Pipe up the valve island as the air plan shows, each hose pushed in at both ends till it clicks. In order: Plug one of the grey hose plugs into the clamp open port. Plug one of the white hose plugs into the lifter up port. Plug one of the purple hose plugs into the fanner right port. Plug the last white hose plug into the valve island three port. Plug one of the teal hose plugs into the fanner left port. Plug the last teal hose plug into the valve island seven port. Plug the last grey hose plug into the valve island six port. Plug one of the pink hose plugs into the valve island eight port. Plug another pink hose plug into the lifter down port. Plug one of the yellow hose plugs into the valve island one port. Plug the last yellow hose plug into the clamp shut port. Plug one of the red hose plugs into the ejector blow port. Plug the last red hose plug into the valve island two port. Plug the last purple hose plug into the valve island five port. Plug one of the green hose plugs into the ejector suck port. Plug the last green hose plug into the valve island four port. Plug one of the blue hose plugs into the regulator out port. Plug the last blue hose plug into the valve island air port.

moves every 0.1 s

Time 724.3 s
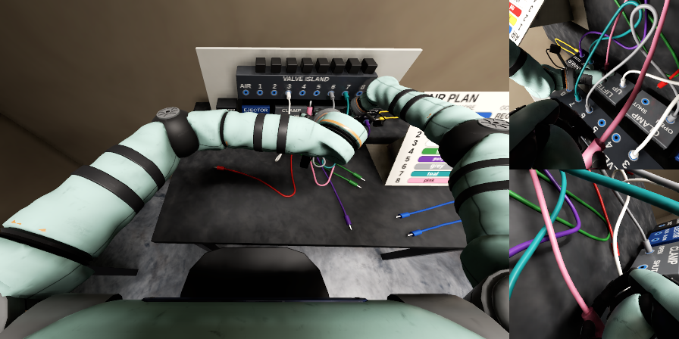C558 R583625381519593532402519501003t515527590i515547592m505538552e600557299 L537577344455532583411477461003t514473590i515452591m506463553e464558306 E500552

Rt501510496i502491495
Rt501512494i502489493
Rt502514493i503487492
Rt501512494i501489493
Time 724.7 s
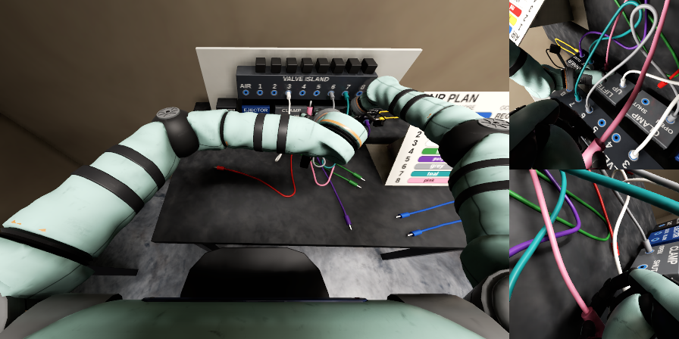C558 R583625381519593532402519501003t515527590i517547592m505538552e600557299 L537577344455532583411477461003t514473590i515452591m506463553e464558306 E500552

Rt501513494i501488493
Rt502515493i503487492
Rt502516492i503485490
Rt502517491
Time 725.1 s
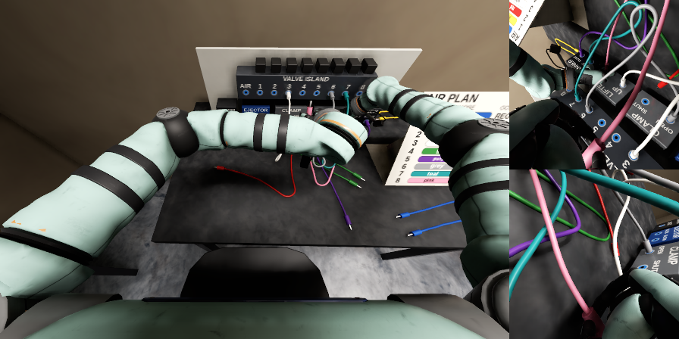C558 R583625381519593532402519501002t515527590i516547592m505538552e600557299 L537577344455532583411477461003t514473590i515452591m506463553e464558306 E500552

hold
hold
hold
Lt502494498
Rt501514493i502486491
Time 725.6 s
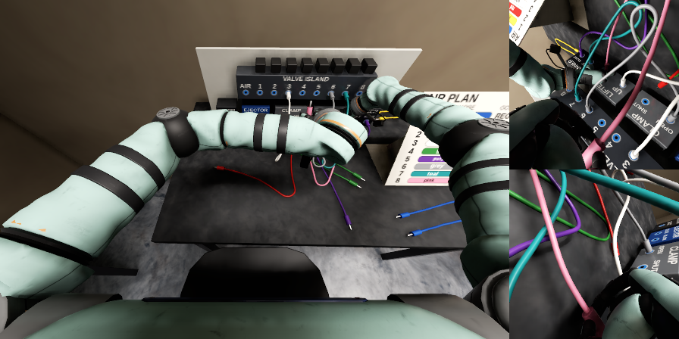C558 R583625381519593532402519501002t515528590i516547592m505538552e600557299 L537577344455532583411477461003t514473590i515452591m506463553e464558306 E500552

Rt501510496i502490494
Rt501511495
Rt501508497i501492496
Rt501509496i502490495
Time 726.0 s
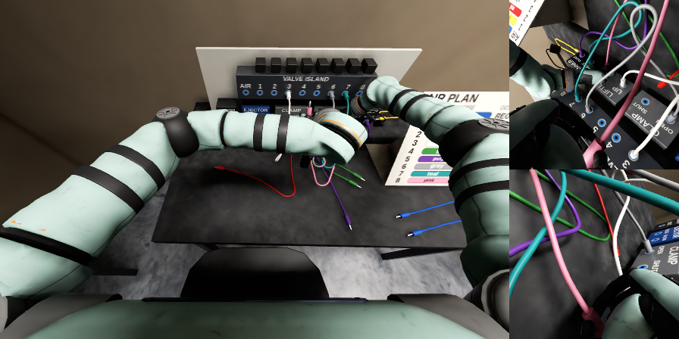C558 R583625381519593532402519501003t515527590i515548592m505538552e600557299 L537577344455532583411477461003t515473590i515452591m506463553e464558306 E500552

Rt501511495i502489494
Rt501513494i503487492
Rt501511495i501489493
Rt500509496i500490494
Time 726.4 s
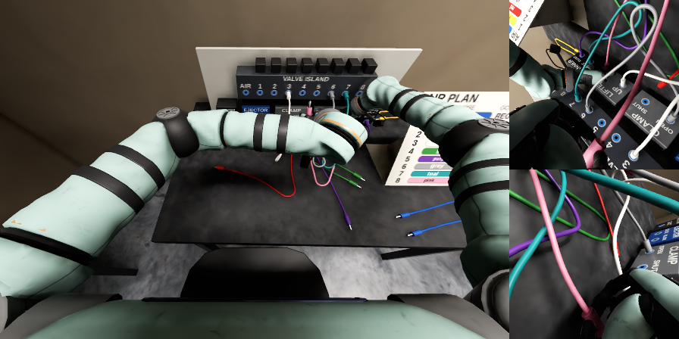C558 R583625381519593532402519501003t515527590i516548592m505538552e600557299 L537577344455532583411477461003t515473590i515452591m506463553e464558306 E500552

Rt501511495i502489493
Rt501508497i501492496
Rt501510496i502491495
Rt501511495i502489494
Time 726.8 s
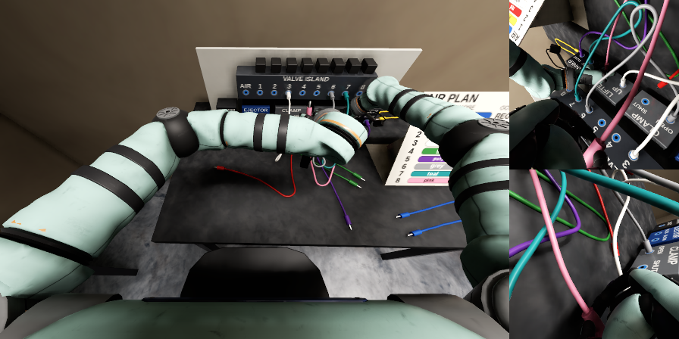C558 R583625381519593532402519501003t515527590i516548592m505538552e600557299 L537577344455532583411477461003t515473590i515452591m506463553e464558306 E500552

Rt501510496i502490494
Rt500508497i500492495
Rt500510496i498491494
Rt501512494i498489493
